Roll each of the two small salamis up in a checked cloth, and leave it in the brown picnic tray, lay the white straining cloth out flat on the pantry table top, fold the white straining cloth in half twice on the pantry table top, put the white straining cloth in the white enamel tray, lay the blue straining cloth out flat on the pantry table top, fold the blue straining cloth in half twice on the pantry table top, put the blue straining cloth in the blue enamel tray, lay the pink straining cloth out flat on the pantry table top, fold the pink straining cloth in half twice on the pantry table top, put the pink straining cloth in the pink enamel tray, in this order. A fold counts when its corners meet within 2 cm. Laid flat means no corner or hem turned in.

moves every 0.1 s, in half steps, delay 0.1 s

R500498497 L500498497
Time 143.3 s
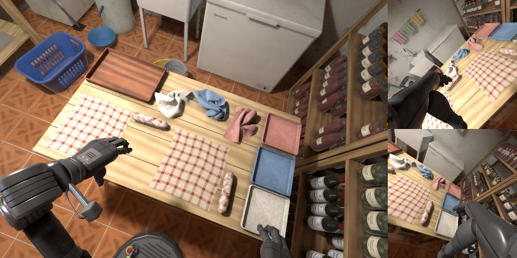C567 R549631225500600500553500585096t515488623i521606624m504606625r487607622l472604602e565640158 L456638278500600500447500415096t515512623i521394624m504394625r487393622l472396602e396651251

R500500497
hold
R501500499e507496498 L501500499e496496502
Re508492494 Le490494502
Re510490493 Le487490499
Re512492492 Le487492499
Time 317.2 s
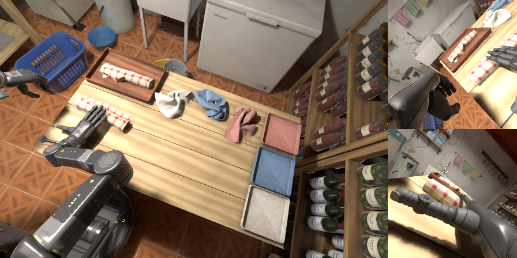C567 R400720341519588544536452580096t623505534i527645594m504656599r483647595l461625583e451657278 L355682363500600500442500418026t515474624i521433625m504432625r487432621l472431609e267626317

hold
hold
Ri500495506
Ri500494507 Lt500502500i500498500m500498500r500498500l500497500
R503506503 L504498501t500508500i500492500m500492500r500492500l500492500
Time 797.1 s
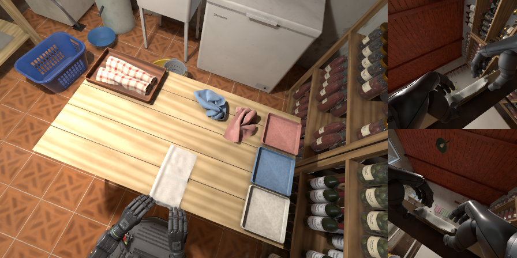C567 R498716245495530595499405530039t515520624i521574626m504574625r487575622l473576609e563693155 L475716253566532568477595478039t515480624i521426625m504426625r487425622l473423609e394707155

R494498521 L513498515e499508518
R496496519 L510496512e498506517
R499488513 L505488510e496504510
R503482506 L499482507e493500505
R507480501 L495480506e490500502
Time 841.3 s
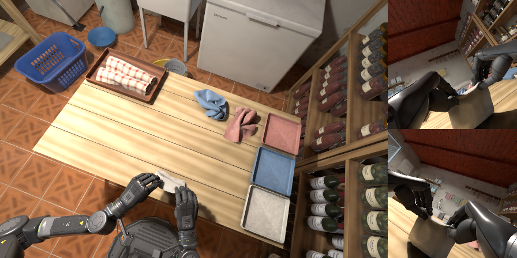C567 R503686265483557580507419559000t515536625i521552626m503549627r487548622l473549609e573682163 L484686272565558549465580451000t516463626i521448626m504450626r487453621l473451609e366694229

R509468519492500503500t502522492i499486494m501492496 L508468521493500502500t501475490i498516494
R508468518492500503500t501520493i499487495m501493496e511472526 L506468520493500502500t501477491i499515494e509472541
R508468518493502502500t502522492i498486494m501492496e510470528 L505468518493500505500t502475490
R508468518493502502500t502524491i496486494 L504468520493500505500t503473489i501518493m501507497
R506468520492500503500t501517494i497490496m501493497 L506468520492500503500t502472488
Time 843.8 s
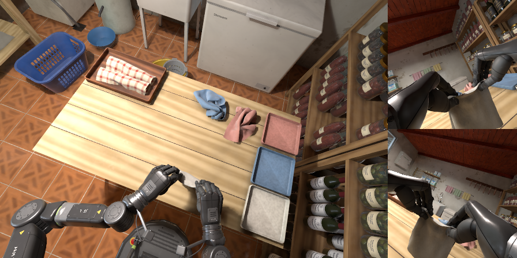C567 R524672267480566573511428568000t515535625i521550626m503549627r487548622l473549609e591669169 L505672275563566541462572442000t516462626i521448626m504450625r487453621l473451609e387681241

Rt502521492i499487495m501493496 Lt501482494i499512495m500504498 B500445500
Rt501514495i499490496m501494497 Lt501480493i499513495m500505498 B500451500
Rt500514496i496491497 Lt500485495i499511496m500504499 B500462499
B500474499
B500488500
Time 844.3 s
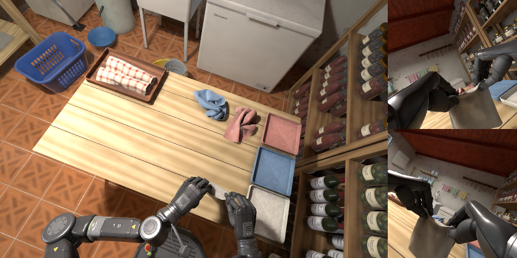C567 R548672258480565573511428568000t516535625i522550626m503549626r487548622l473549609e616670160 L530672265562566541461572442000t516462626i522448626m504450626r487453621l473451609e412681231

hold
Lt500482494i498512496m501504498
Lt500483495i498511496m501503498
Lt500484495
hold
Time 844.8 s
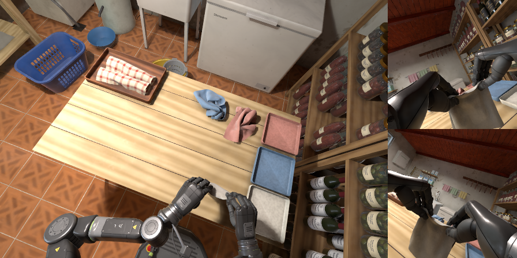C567 R548672258480566573511428568000t515536625i521552626m503549627r487548622l473549609e619670159 L529672265563566541462572442000t516462626i522448626m504450626r487453621l473451609e414681230

hold
hold
hold
hold
hold
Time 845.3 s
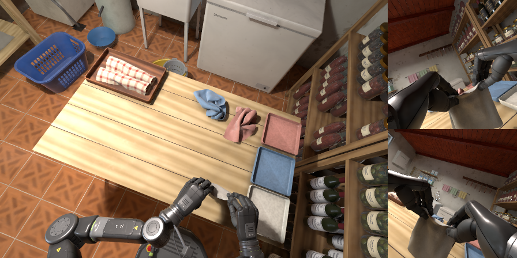C567 R549672257480566573511428568000t515536625i521552626m503549627r487548622l473549609e619670159 L530672265563566541462572442000t516462626i522448626m504450626r487453621l473451609e415681230

hold
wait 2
Re496512496
R499498499e484536488
Re471556481
Re462564479
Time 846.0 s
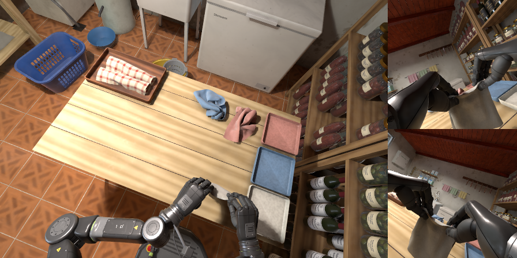C567 R549672257480566573511428568000t515536625i521551626m503549627r487548622l473549609e618673158 L530672265563566541462572442000t516462626i522448626m504450626r487453621l473451609e414681230

Re458564480
Re453564481
Re448564482
Re443562482
Re443554485
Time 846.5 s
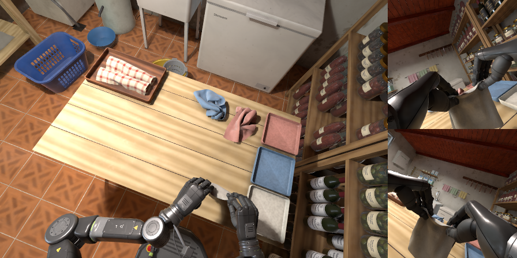C567 R549672257480566573511428568000t515536625i521552626m503549627r487548622l473549609e607689153 L530672265563566541462572442000t516462626i522448626m504450626r487453621l473451609e414681230

hold
hold
hold
hold
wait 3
R514498497 L513498498
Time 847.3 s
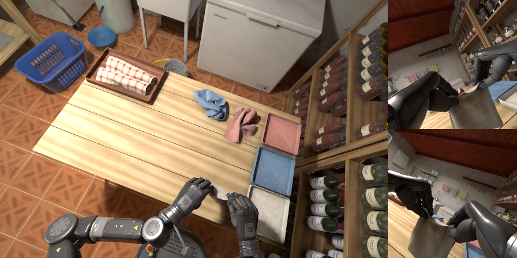C567 R549672257480566573511428568000t515536625i521551626m503549627r487548622l473549609e600696151 L530672265563566541462572442000t516462626i522448626m504450626r487453621l473451609e414681230

R528496496500502500500 L527496498500502500500
R541496494499502501500 L542496495499502501500
R549494494499504501500 L549496494499502501500t500484494
R553496492 L552496494499502501500t500485495
R553496492497502500500 L549496494497504500500
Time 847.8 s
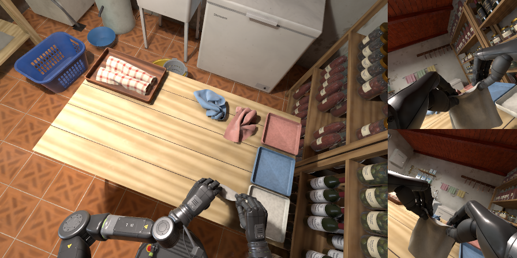C567 R557671256481566573513428568000t515536625i521551626m503549627r487548622l473549609e604693147 L539672264563567540461571442000t516462626i522448626m504450626r487453621l473451609e422683232

R552496491497502500500 L549494494e550498516
R551492492497504500500 L548494495499502501500t500482494i498512496m500504498
R551494492t501515495i499489496 L549494497499502501500t500480493i498513495m500505498
R552494494499504501500 L549496497t501478491i498514494m500505497
R553496492t501517494i499488496 L549494497499502501500t501476490i498516493m501506497
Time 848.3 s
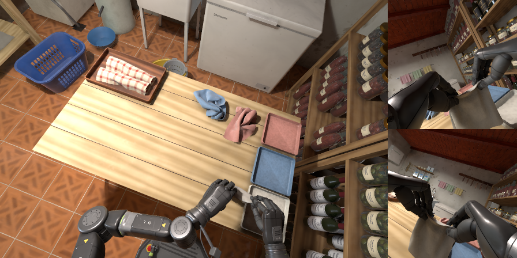C567 R571671255483567572514430570000t515536625i521551626m503549627r487548622l473549609e612686141 L552671263563568537458570442000t516462626i522448626m504450626r487453621l473451609e436683236

R551496492497502500500t501515495i499490496 L548494495499504501500t501474489i497517493
R551494492497502500500t501518494i499489496 L549494494t501473489m501507497
R548494492497504500500t501514495i499490496 L545496495497502500500
R538496494t501515495 L535496497m500507496e536492506
R525496496t500514495 L523496499
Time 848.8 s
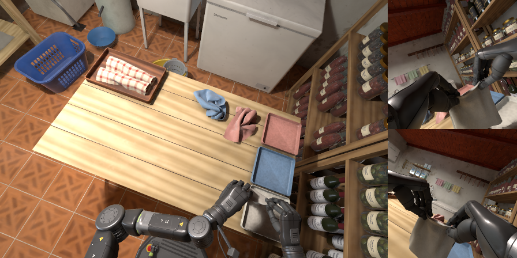C567 R584670253484569571517431571000t516535625i522550625m503549627r487548622l473549609e619678134 L566671262563570534456568441000t518462626i527450626m505450626r487453621l473451609e449683237

R513496498t501516495 L508496500500502500500
Rt501519494i498490496
Rt501521493i498489496m502493497
Rt502523492i498488495m502493496
Rt502525490i497487494m501492495
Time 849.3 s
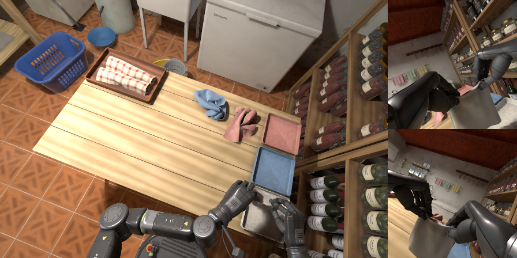C567 R587670253484569571517431571000t516535625i523550625m504549627r487548622l473549609e620676132 L568670262563570533456568442000t518462626i527450626m504450625r487453621l473451609e452682238

Rt502527489i496485494m500491495
hold
hold
hold
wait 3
Re484522499
